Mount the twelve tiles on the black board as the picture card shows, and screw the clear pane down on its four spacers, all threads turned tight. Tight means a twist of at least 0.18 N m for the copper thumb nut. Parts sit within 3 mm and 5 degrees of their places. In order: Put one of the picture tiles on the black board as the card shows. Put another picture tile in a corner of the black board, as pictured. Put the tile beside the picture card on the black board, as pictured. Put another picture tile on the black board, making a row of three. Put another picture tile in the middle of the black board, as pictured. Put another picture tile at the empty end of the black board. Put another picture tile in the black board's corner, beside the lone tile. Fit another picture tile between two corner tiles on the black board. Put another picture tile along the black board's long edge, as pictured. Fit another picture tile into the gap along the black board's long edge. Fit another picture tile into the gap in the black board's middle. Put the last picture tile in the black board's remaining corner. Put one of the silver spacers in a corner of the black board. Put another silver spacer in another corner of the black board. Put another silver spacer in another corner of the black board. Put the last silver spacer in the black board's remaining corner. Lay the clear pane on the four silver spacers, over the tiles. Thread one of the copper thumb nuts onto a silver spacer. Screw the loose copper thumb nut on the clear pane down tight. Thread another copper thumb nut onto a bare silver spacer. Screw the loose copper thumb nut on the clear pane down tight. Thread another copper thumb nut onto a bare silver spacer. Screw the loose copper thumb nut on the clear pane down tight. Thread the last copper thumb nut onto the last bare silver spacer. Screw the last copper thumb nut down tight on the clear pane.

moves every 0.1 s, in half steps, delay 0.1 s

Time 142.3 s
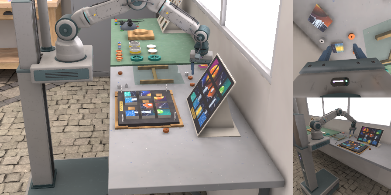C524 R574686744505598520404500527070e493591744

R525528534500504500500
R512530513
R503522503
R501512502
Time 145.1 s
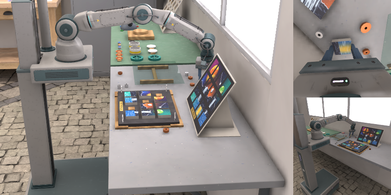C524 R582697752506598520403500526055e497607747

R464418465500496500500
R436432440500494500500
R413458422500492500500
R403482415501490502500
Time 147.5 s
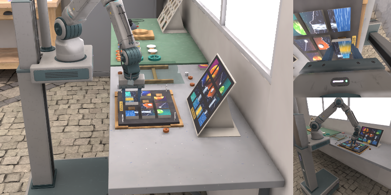C524 R485689664499598521400500493055e453563695

R500506500
R500502500
hold
hold
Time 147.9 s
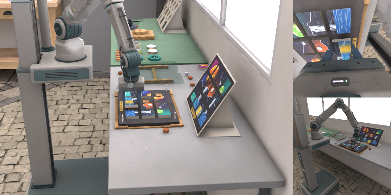C524 R485692664499598521400500493055e454564694

R500508500
R500516500
R500520500
R500520500
R500518500
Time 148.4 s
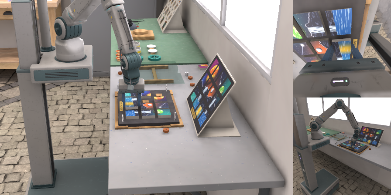C524 R485694664499598521400500493055e455566693

R500514500
R500510500
hold
hold
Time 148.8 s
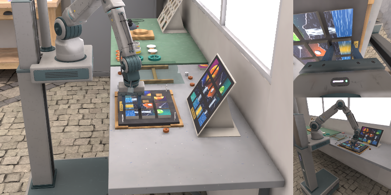C524 R485697663499598521400500493055e456568692

R500506500500500500515
R500506500500500500506
hold
hold
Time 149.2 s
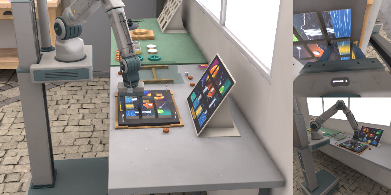C524 R485697663499598521400500493061e456568692

hold
hold
hold
R500486500
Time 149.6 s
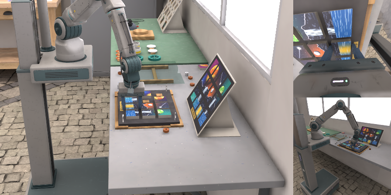C524 R485698663499598521400500493061e456568692

R501468502
R504448505
R512440513498498499500
R536456537494496500500
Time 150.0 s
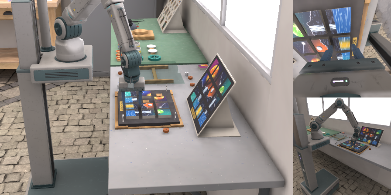C524 R486690664499598520400500493061e454564695

R559478564492494500509
R583494586489492499500
R594498590487492498500
R601500591487492498500
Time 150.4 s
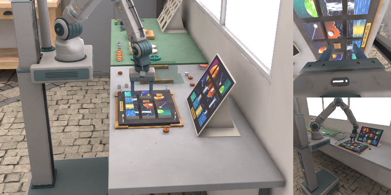C524 R499686678499599514401501489070e458559706

R603500584487494498500
R606502574487494498500
R607500570487492498500
R611500569487492498500
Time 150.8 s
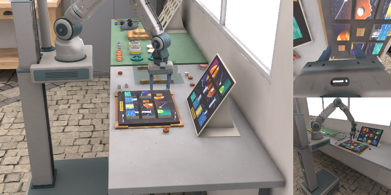C524 R521686694500600504401500484070e469561721

R615500568486492496500
R614500559488492495500
R616500550488492495500
R620502545486492496500
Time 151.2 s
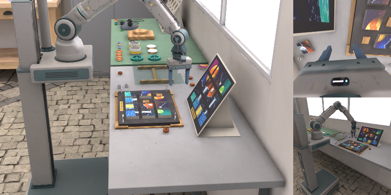C524 R544686707502600495402501478070e480569735

R624504544486492496500
R625502541486492496500
R617500535488492495500
R596508525488492495500
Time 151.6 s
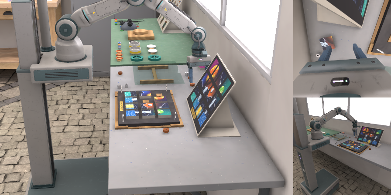C524 R570686716504599486404500473070e490585744

R567520515491494497500
R537530505495496497500
R516532499
R504522499499500498500
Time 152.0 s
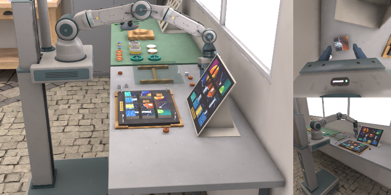C524 R582690719506598481405500469070e497603746

R502510499
hold
R499502498
hold
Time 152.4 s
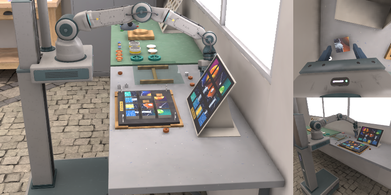C524 R583693719507598480405501469070e497606746

hold
R498508501500494500500
R498520501500490500500
R498528501500490500500
R500532500500492500500
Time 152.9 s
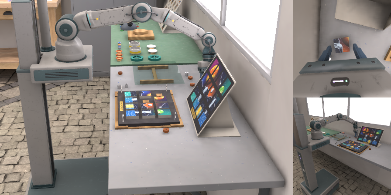C524 R582694719508598481406501466070e497606745

R500530500500494500500
R500524500
R500516500
hold
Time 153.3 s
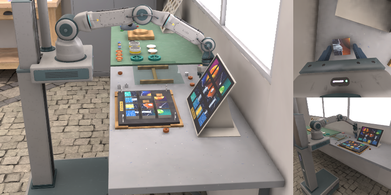C524 R582701719509598481408501462070e498609745

R502502499
R502500499499500498477
R500500500
R500498500500500500500
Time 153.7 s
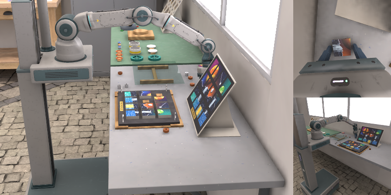C524 R583702719509598481408501462055e498610745

R500498500
hold
hold
hold
R500480500
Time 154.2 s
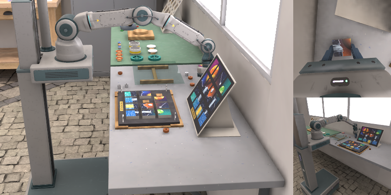C524 R583702719509598481408501462055e498610745

R500458500
R494430502500496500500
R484418501500488500500
R458416498500466500500
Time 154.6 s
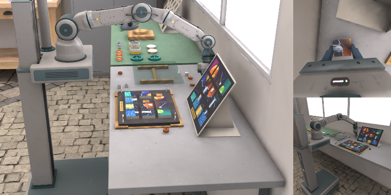C524 R582694719509598481408501461055e497604746

R429430494501446502500
R407456491501428502500e434366462
R398482487501416502500
R394498482501410502500
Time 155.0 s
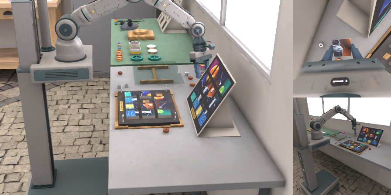C524 R570680718515598485427501431055e487578743

R395500478501410502500
R398500473501410502500
R400500468501408502500
R402500461500408500500
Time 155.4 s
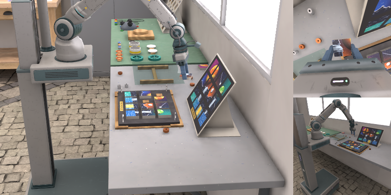C524 R548679714521598497484500401055e472562726

R402498453502410499500
R406498445502410501500
R409500440501408502500
R414502438501408502500
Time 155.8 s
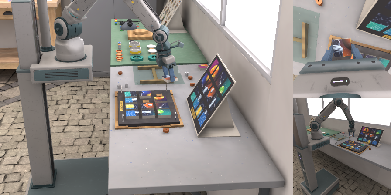C524 R528679705519598510547500412055e456558704

R416502436501410502500
R421504432501410502500
R427508430500412500500
R442526440500422500500
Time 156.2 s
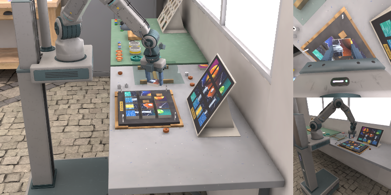C524 R511679691508598519591501459055e441562687

R459546454500436500500
R477556473500458500500e498550461
R492552488500480500500
R498534499
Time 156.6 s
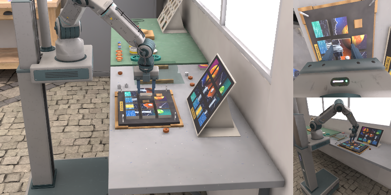C524 R501687681498598521600501504055e436571676

R501518502
R501506502
R501502502
hold
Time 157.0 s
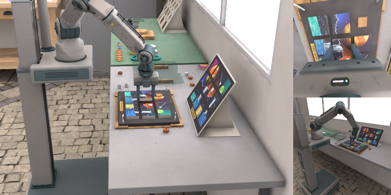C524 R501692681498598521600501507055e438574675

R500500500500498500500
R500500500
R500500500500500500500
hold
R501506502
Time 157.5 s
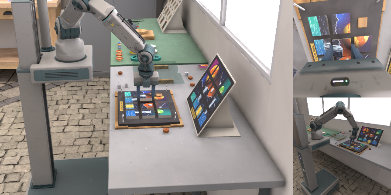C524 R501692681498598521600501507055e438575675

R501514504
R501518504
R501518504
R501516502
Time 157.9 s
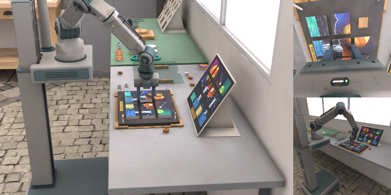C524 R501695682498598521600501507055e439576674

R502514499
R500508500
hold
hold
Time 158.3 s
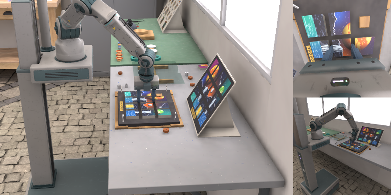C524 R502697682498598521600501507055e440578674

R501502502500498500514
R501502502500498500506
R500502500500500500500
hold
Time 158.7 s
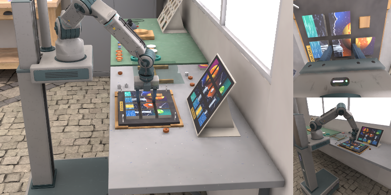C524 R502697682498598521600501508062e440578674

hold
hold
R500484500
R501468502
R504450507500502500500
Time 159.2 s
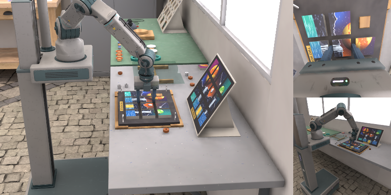C524 R502697682497598521600501507061e440577674

R511444515500506500500
R529456546502514499500
R549478579504524501509
R567492603504534501500
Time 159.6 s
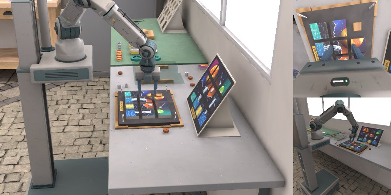C524 R504687686499598521600500502061e439570678

R578496610504538501500
R577498617506538498500
R578500618506540498500
R575500617506540498500
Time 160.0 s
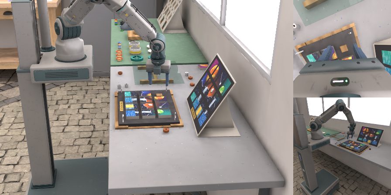C524 R519685709505597524597501477070e452568688

R576500619505540496500
R575498617505540496500
R575496615505538496500
R576496613505538496500
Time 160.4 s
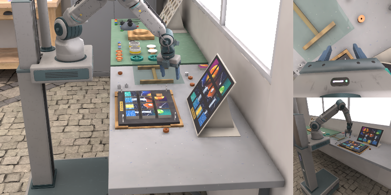C524 R535686733513596525587501450070e466568703

R576498613505540496500
R575498617503540495500
R576498619503540495500
R579498620503538495500
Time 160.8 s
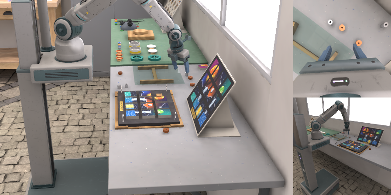C524 R551685757522595523569501428070e477568724

R580498620503540495500
R580500620503540495500
R579500622502540493500
R575498615502538493500
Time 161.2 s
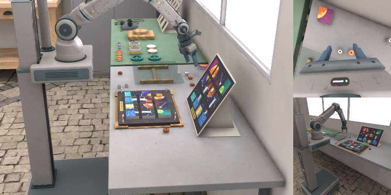C524 R567685782531593518546502411070e484574750

R568498607500538494500
R555508584500534494500
R540522561501528496500
R521532529501516498500
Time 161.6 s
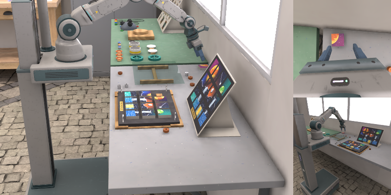C524 R581685805538592509521501402070e487586775

R509534508499508498500
R501526498
R500514500
hold
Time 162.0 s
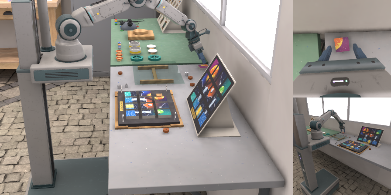C524 R584691808540591506513501401070e488594780

R499502498
hold
hold
R502510499500498500500
R506520500500494500500
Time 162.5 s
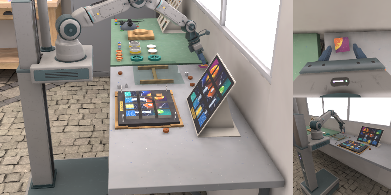C524 R584692808540591506513501401070e488594780

R509530501500494500500
R506532500500496500500
R502530501
R502524499500498500500
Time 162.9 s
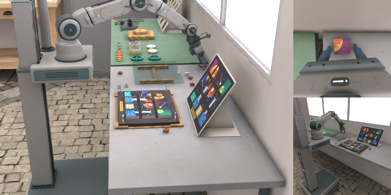C524 R586698809540591507516501401070e490599780

R502516499
hold
R500500500
R500500500500500500477
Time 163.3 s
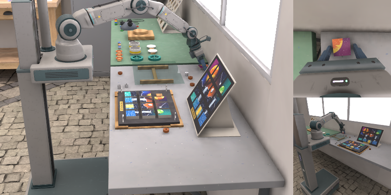C524 R586701809540591508517501402070e491602780

hold
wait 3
R499500498500500500490
hold
hold
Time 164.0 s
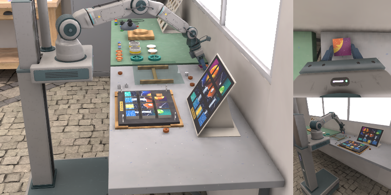C524 R586701809540591508517501402055e491602780

hold
R498480501
R498458499
R496430495502504499500
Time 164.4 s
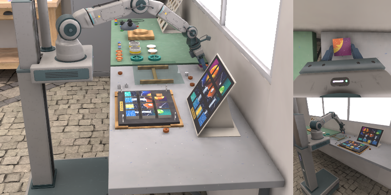C524 R586699808540591508517501402055e491601780

R489418485500514500500
R471416459500536500500
R450430432500560500500
R436458407500578500500
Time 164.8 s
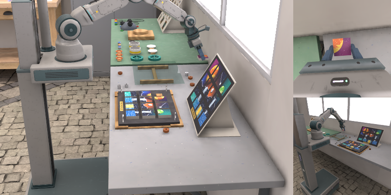C524 R582683803541591501500502400055e486588780

R432482393499590502500e453454539
R430498387499594502500e464476540
R430502386498594501500e474490537
R430502387498594501500
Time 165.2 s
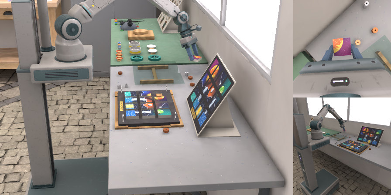C524 R568679781534591477441502419055e476576788

R430500387498596501500
R430502386498596501500
R428502386498594501500
R426502387501594502500
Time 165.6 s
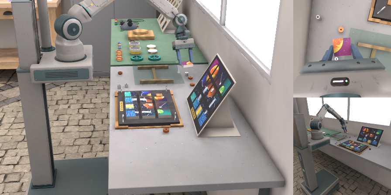C524 R553679758512591461403502474055e474576792

R426502387501594502500
R427504384500594500500
R430504386498594501500
R430502387500592500500
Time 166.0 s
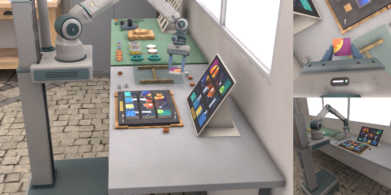C524 R538680734485591462409502541055e478578786

R431500389501592502500
R432502393500592500500
R439508402500590500500
R452526418500578500500
